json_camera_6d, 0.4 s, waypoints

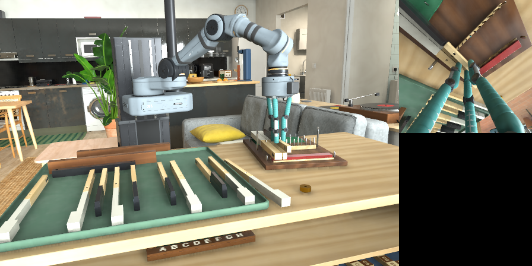R 256 17 971, 4 99 17, 100 -5 4, 20. Base. Camera 303, -4 -98 -21
{"arm": {"position": [0.256, 0.017, 0.971], "rotation": [-0.048, -0.163, 0.985, 0.998, -0.051, 0.040], "gripper": 0.020}, "base": [0.000, 0.000, 0.000]}

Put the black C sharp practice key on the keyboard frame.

{"arm": {"position": [0.256, 0.021, 0.971], "rotation": [-0.048, -0.162, 0.986, 0.998, -0.050, 0.041], "gripper": 0.011}, "base": [0.000, 0.000, 0.000]}
